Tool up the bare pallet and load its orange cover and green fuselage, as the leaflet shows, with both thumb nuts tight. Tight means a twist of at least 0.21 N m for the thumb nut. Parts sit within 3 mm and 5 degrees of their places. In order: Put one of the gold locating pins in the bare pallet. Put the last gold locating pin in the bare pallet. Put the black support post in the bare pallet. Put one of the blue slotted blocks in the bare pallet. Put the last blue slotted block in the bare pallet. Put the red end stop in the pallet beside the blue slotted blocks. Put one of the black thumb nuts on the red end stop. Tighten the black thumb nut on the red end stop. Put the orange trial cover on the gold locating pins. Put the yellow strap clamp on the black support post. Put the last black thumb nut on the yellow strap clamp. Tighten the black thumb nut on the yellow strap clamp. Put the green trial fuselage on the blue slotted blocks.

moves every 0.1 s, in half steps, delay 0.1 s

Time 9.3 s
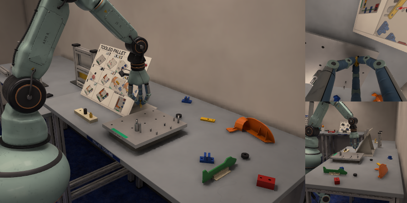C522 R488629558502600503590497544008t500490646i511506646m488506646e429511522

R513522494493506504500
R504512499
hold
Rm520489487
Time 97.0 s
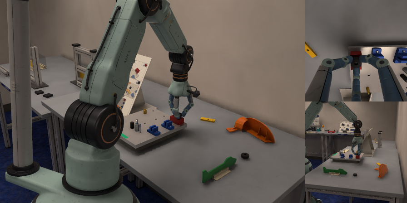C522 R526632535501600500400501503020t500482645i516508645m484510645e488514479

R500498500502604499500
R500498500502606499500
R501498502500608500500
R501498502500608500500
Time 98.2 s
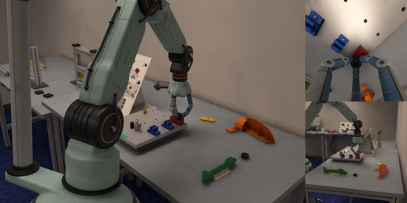C522 R525632536500600500576500565020t500482645i516508645m483509645e488514479

R502498499501606498500
R501498498500604500500
R501500498500606500500
R501500498500608500500
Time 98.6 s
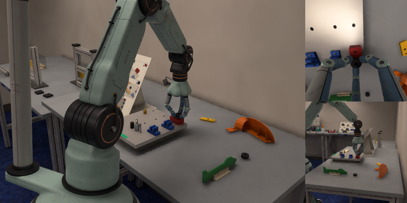C522 R525632536501600500598499481020t500482645i515508645m483509645e488514479

R501498498500606500500
R501498498499608498500
R501500496499608498500i479493488
R499498496502604499500
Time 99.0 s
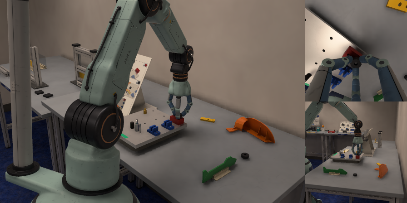C522 R526632536501600500562499421020t500482645i515508645m483509645e488515479

R499498498502604499500
R499500498500606500500
R499498498500598500500
R498498499500562500500
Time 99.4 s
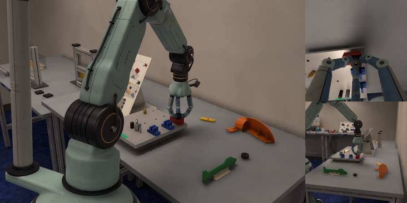C522 R526632536500600500489500401020t500482645i515509645m483509645e489514479

R498498499500522500500
hold
Ri480492489m520487487
Rt500512495i485494493m516490491
Rt500504499i495498498m506496498
Rt500499500i501501500m499500500
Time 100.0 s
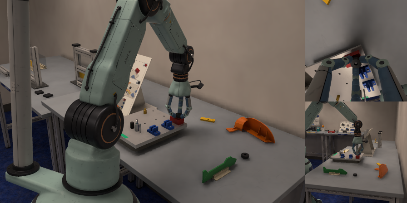C522 R526632536500600500479500402021t500481646i516509646m483509646e488514479

Rt500497500i502502500m497502500
Rt500497499i503502499m497502499
hold
Ri501501500m499501500
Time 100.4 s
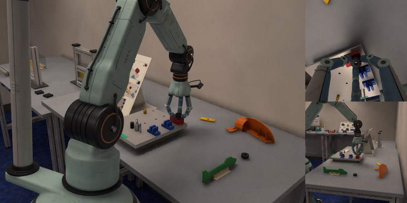C522 R525631535500600500480500402029t500478645i519511645m479511645e488514479

Rt500499501i502501501m499501501
R500502500500492500500t500498501i502502501m499501501
R500500500500456500500t500497501i502502501m499501501
R500500500500416500500i502501501m499501501
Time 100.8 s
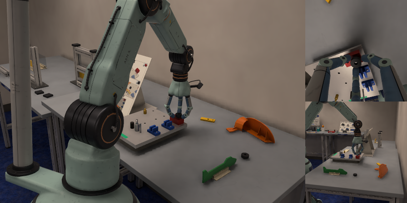C522 R525632535500600500494500400032t500476646i521512646m478512646e488514479

R500500500500398500500
R500500500498392501500
R502500499498394501500m500501500
R502500499500396500500
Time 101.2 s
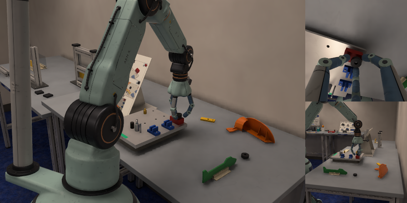C522 R526632535501600500566499425035t500475646i522512647m478512647e488514479

R500500500500394500500
R500500500500394500500
R500500500498392501500
R500500500498394501500
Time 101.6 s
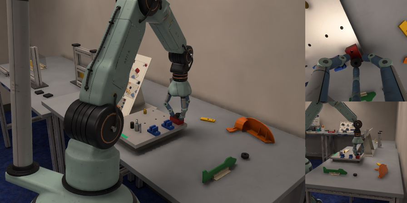C522 R526632535501600500600499496035t500475646i522512647m478513647e488514479

R500500500499394502500
R500500500501396502500
R500500500500394500500
R500500500500392500500
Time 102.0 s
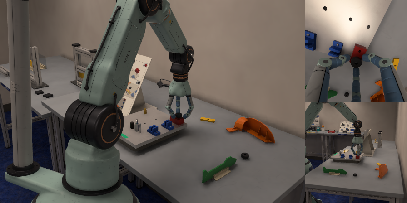C522 R526632535501600500573499568035t500475646i522512647m478513647e488514479

R500500500498392501500
R500500500498396501500
R500500500498396501500
R500500500500392500500
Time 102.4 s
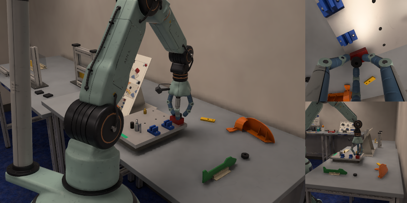C522 R526632535501600500502500600035t500475646i522512647m478513647e488514479

R500500500500392500500
R500500500498392501500
R500500500498396501500
R500500500500394500500
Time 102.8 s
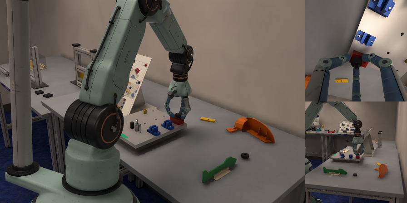C522 R526632535501600500429501571035t500475646i522512647m478513647e488514479

R500500500500392500500
R500500500498394501500
R500500500498392501500
R500500500500394500500
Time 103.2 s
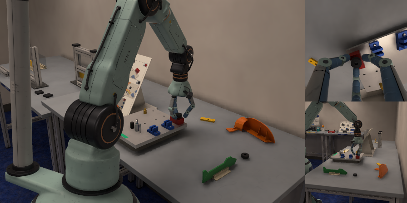C522 R526632535501600500400501498035t500475646i522512647m478513647e488514479

R500500500500394500500
R500500500498400501500
R500500500500438500500
R500500500500478500500
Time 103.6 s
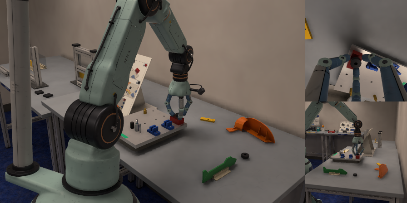C522 R526632535501600500422501437035t500475646i522512647m478513647e488514479

hold
hold
Rt500505500i496498500m505497500
hold
Rt500505500i495497500m505497500
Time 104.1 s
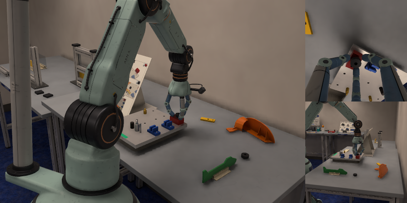C522 R526632535501600500423501436030t500477646i520512647m480512647e488514479

Rt500502499i496498498m504498498
Rt500509496i488493494m512493493
Rt500510495i488493493m514492492
R500500500500508500500t500511495i487492493m515491492
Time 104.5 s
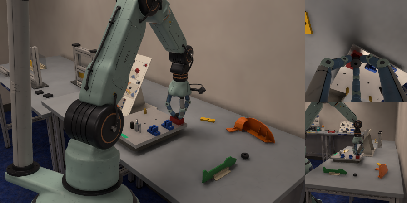C522 R526632535501600500423501436022t500480646i516509645m483510646e488514479

R500498500500544500500t500513494i485492492m517490491
R500498500502584499500
R502498499502602499500t500514494i482492491m518488490
R502498499500606500500t500515493i480491489m519486488
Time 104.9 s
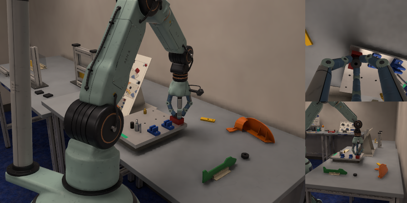C522 R526632535501600500404501473021t500481645i516508645m484511646e488514479

R500498500500606500500t500516492i478490487m521484486
R500498500502606499500
R500498500502608499500i479491488m520485487
R502498499500606500500t500514493i480492489m519485488
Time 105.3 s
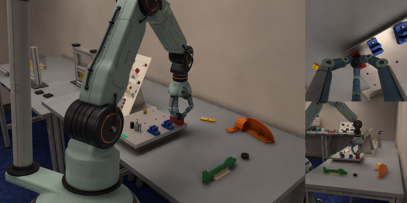C522 R525632535501600501414500550020t500482645i516508645m484511646e488514479

R502498501500606500500m518485488
R502498501500608500500t500513493i480493489
R502498499500606500500m517486489
R502500499501606498500
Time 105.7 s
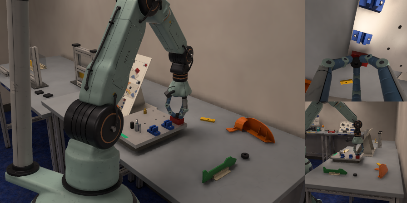C522 R525632535500600500477500597021t500482645i516508645m484511646e488514479

R502500499501606498500
R504498499500606500500t500514493m518485488
R504498499500606500500t500515493i479493488
R504498499502606499500
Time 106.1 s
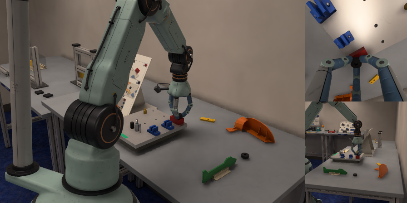C522 R525632536500600500554500584021t500482645i516508645m484510646e488515479

R503498497502606499500
R503498497500606500500
R501500498500608500500
R501500498499608498500i479494489
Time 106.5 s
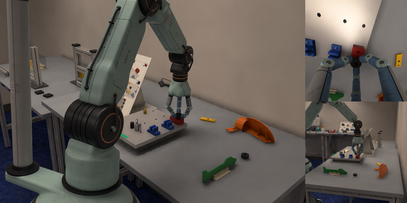C522 R525632536500600500600500510020t500481646i516508645m484510646e489515479

R501498498499606498500
R501498498502606499500
R501500496502608499500t500515493i480495490m518486488
R501498496500608500500
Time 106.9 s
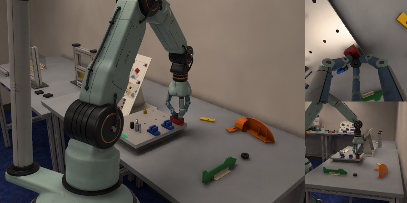C522 R526632536501600501583500444020t500481646i515508645m484509646e489514479

R499498498500608500500
R499500498500608500500
R499498498499606498500
R499498498499600498500t500514493i482495491m518487489
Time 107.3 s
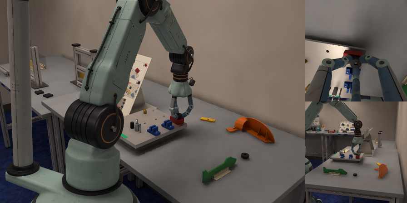C522 R526632536500600500517500401021t500481646i515508645m483509646e489515479

R499500498500564500500
hold
Rt500511495i485497493m515488491
Rt500509496i488498495m512490493
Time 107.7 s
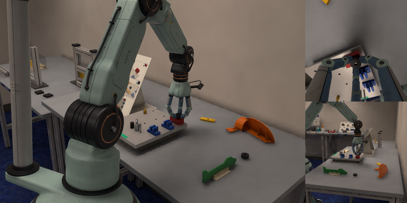C522 R526632535500600500479500402021t500481646i515509645m483509646e489515479

Rt500507497i491499496m509492495
Rt500503499i497499499m504497499
Rt500499500i501500500m500501500
Rt500497500i503501500m498502500
Rt500496500i503502500m497502500
hold
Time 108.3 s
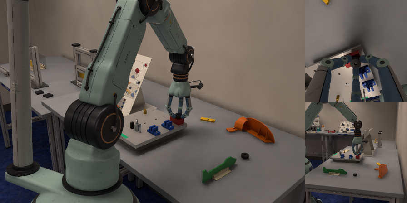C522 R526632535500600500479500402026t500478646i517509645m481511646e489515479

Rt500499500i502502500m498501500
Rt500499500i503502501m498501500
R500498500500494500500t500499500i503502501
R500498500500456500500t500498500m499501500
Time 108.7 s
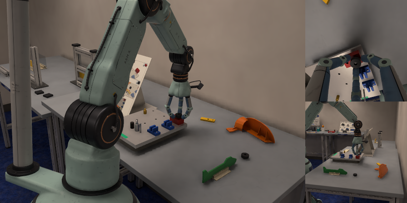C522 R526632535500600500485500401033t500475646i521512646m478512647e489514479

R500500500500416500500i502501500
R500502500500398500500i501501500
R500500500500394500500
R500500500498394501500
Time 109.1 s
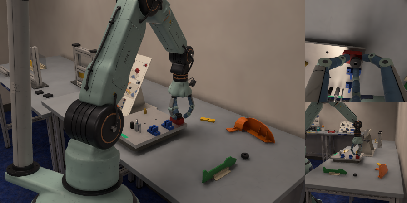C522 R526632535501600500558500418035t500474646i522513646m478513647e488514479

R500500500498394501500
R500500500500394500500
R500500500501394502500
R500500500499394502500
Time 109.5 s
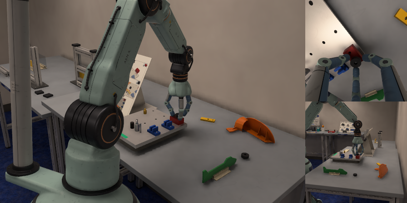C522 R526632535501600500597499474035t500474646i522513646m478513647e488514479

R500500500498392501500
R500500500500392500500
R500500500500394500500
R500500500498394501500
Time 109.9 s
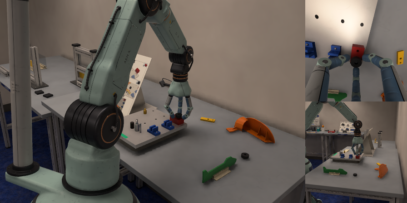C522 R526632535501600500585499553035t500474646i522513646m478513647e488514479

R500500500498394501500
R500500500500394500500
R500500500500392500500
R500500500498392501500
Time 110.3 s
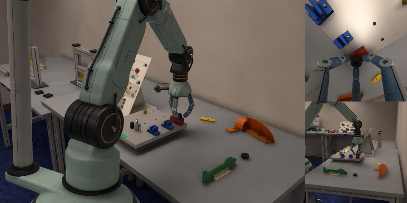C522 R526632535501600500512499599035t500474646i522513646m478513647e488514479

R501500502498396501500
R501500502498394501500
R500500500498392501500
R499500498498394501500
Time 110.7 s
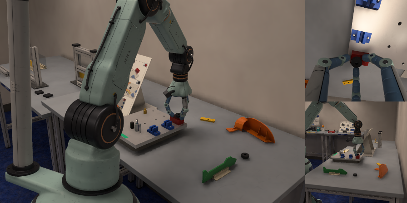C522 R526632535501600500437501578035t500474646i522513646m478513647e488514479

R500500500500394500500
R500500500501392502500
R500500500498392501500
R500500500498394501500
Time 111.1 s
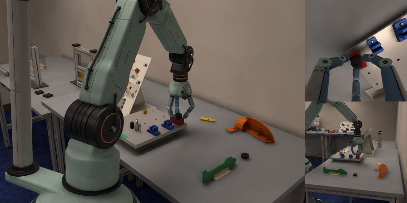C522 R526632535501600500402501519035t500474646i522513646m478513647e488514479

R500500500500394500500
R500500500500394500500
R500500500500400500500
R500500500500438500500
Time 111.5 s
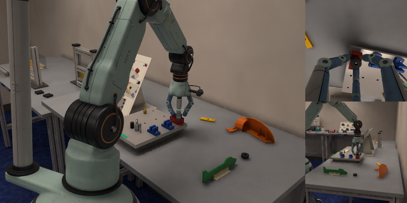C522 R526632535501600500417501444035t500474646i522513646m478513647e488514479

R500500500500478500500
hold
hold
Rt500504500i496498500m504497500
hold
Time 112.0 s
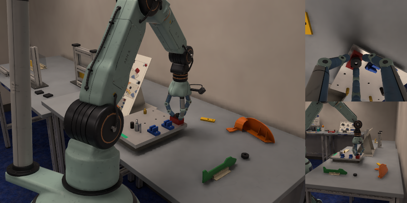C522 R526632535501600500423501436031t500476646i520512646m479512647e488514479

Rt500504500i496498500m504498500
Rt500504500i497498500m504498500
Rt500501500i497498499m504498499
Rt500507497i490494495m512493494
Rt500509495i487492493m515492492
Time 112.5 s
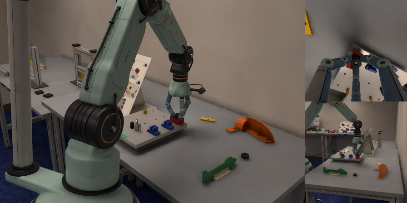C522 R526632535501600500423501436023t500480646i516509645m483509646e488514479

Rt500507497i491494495m512494494
R500498500500508500500t500509496i488493494m514493492
R500498500500544500500t500511495i485492492m517491490
R500498500500584500500i485492491m517490490
R502498499500602500500t500513494i483492491m517489490
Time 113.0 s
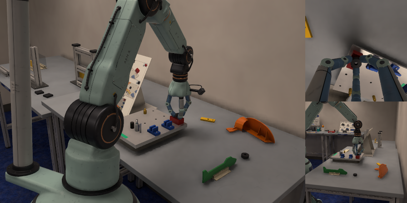C522 R526632536501600500410501456021t500481645i516508645m484510646e488515479

R502498499500604500500t500515493i480491489m520487488
R500498500502606499500t500516492i478489487m522486486
R500498500502608499500t500517491i477488485m523485484
R500498500500606500500
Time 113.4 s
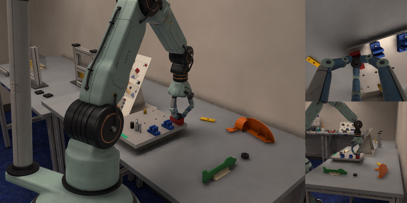C522 R526632535501600500406500533021t500482645i516508645m484510646e488514479

R500498500500606500500i477489486m522485485
R500498500500608500500
R500498500500608500500
R502498499501606498500
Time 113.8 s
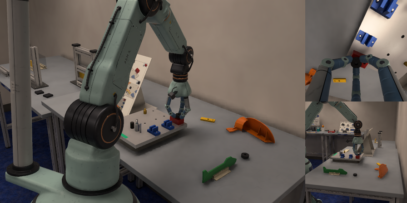C522 R525632535500600500459500591021t500482645i516509645m484509646e489515479

R502498499501606498500
R500498500502608499500
R502498499500606500500
R502498499500608500500
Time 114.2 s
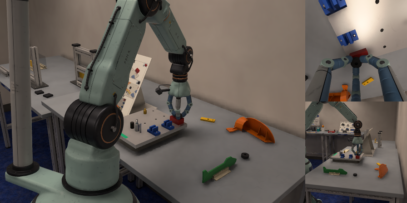C522 R525632535501600500536500593021t500481645i516509645m484509645e489515479

R502498499502606499500
R502498499502608499500
R502498499500606500500
R502498499500606500500
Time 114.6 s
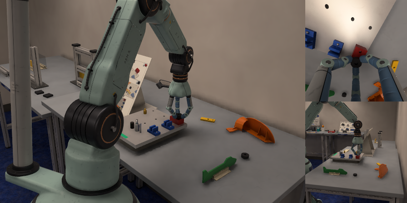C522 R525632535500600500592500539020t500481645i516509645m484508645e489515479

R502498499501606498500
R502498499501608498500m523488486
R502498499500608500500
R502498499500604500500
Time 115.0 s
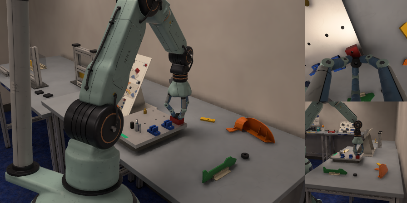C522 R526632536500600500587500451020t500481645i515509645m483507646e489515479

R501498498499604498500
R501498498501606498500m524489485
R502498499502606499500
R502498499500606500500
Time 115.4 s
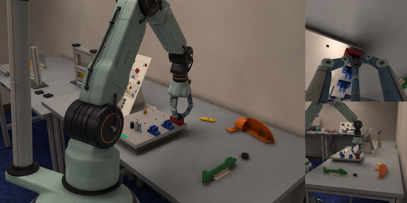C522 R526632536501600500535500406020t500481645i515509645m483507646e489515479

R501498498500598500500
R499498498500562500500
R501498498500524500500
hold
